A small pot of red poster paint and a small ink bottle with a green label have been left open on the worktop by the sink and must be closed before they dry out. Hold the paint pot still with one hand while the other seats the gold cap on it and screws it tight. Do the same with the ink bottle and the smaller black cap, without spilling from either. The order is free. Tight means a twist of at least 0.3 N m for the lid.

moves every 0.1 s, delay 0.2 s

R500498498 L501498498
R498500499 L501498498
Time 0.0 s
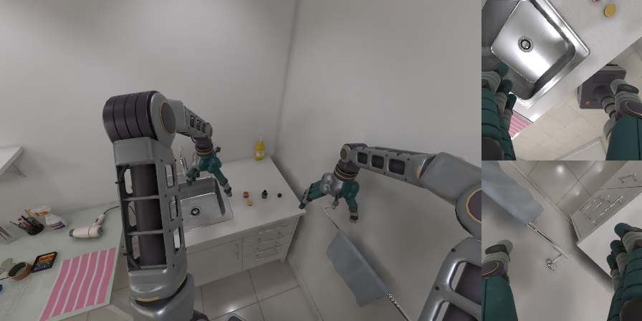C541 R607698389500600501411500546202t500381732i537616735m500616735r463616735e607563288 L458697428500600501589500454202t500620732i537383734m500383734r463383734e450547335

R495502501
R489505503
R484508504
R483508504
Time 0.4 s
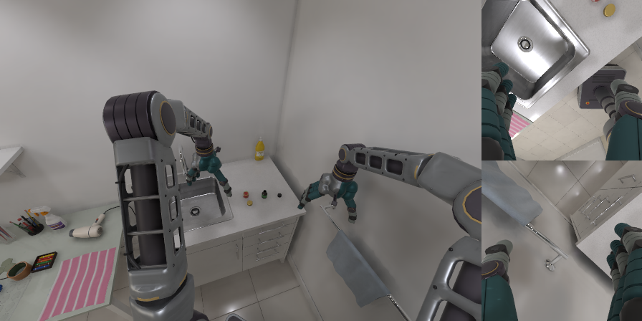C540 R606699390500600501411500546202t500381732i537616735m500616735r463616735e607563289 L458697428500600500589500454202t500620732i537383734m500383734r463383734e450547335

R487505502
R493501500
hold
hold
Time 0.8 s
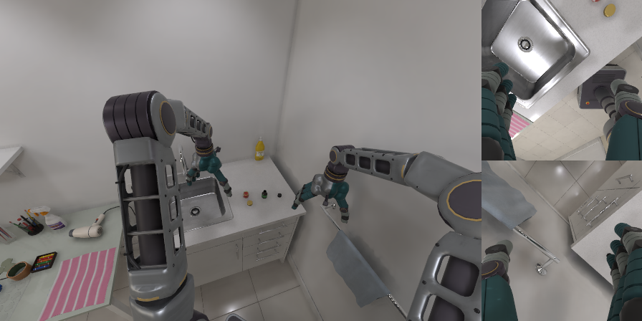C541 R600702392500600500411500546202t500381732i537616735m500616735r463616735e604565292 L458697428500600500589500454202t500620732i537383734m500383734r463383734e450547334

hold
hold
R500499499
hold
R501498498
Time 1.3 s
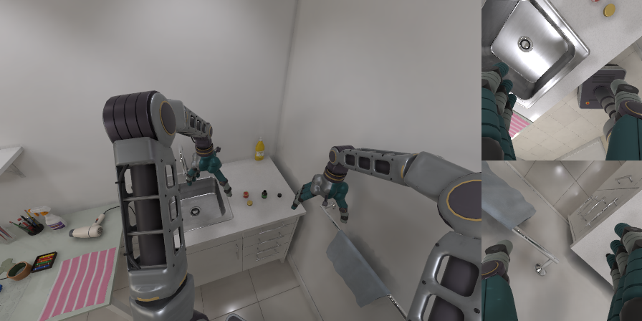C541 R599703392500600501411500546202t500381732i537616735m500616735r463616735e604565292 L458697428500600500589500454202t500620732i537383734m500383734r463383734e450547335

R501497497
hold
hold
hold
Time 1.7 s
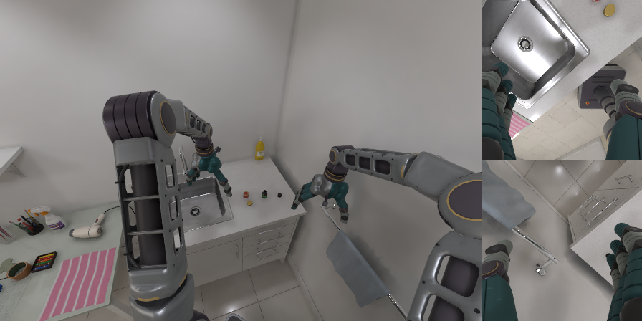C541 R599703392500600501411500546202t500381732i537616735m500616735r463616735e604565292 L458697428500600500589500454202t500620732i537383734m500383734r463383734e450547335

Li500497499r500497499
Li500483493r500483493
Li500472487r500472487
Li500462478r500462478
Li500473482r500473482
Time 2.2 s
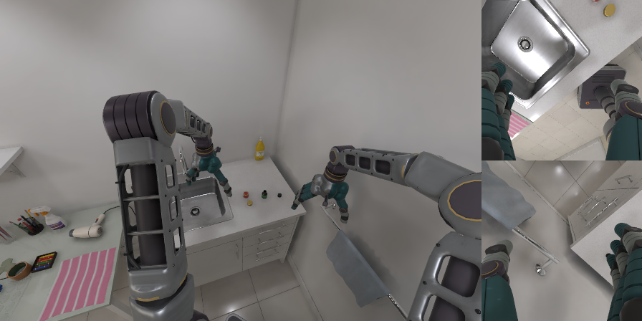C541 R599702392500600501411500546202t500381732i537616735m500616735r463616735e604565292 L458697428500600500589500454202t500620732i537374731m500383734r463374731e450547335

Li500481485r500481485
Li500490491r500490491
hold
hold
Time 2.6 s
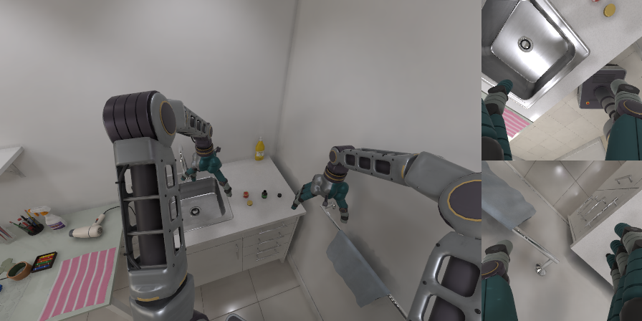C541 R599702392500600501411500546202t500381732i537616735m500616735r463616735e604565292 L458697428500600500589500454202t500619732i537342712m500383734r463342712e450547335

Ri500504499r500504499
Ri500517493r500517493
Ri500528487r500528487
Ri500537478r500537478
hold
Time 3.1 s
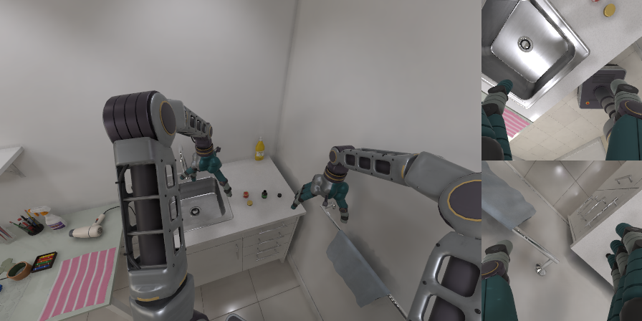C541 R599702392500600501411500546202t500381732i537621733m500616735r463621733e604565292 L458697428500600500589500454202t500619732i537336706m500383734r463336706e450547335

Ri500520485r500520485
Ri500511491r500511491
hold
Rt500501500 Lm500501500
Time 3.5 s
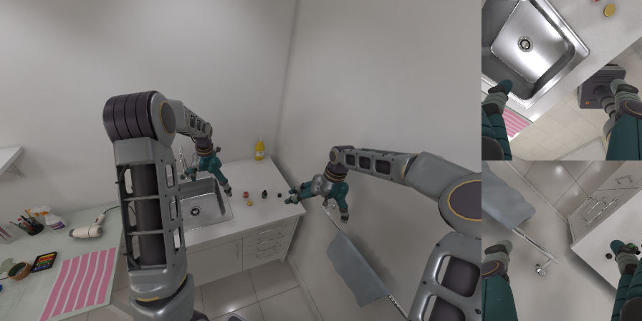C541 R599702392500600501411500546202t500380732i537656714m500616735r463656714e604565292 L458697428500600500589500454202t500619732i537336706m500383734r463336706e450547335

R498499499501501501500t500506500m500494500 L503500499t500494500m500506500
R496499499501503502500t500512500m500489500 L508503500500499500500t500488500m500512500
R492500500502506504500t500511500m500489500 L517508502500497501500m500512500
R486501500504510506500t500510499m500489499 L526513505501496501500t500491500m500511500
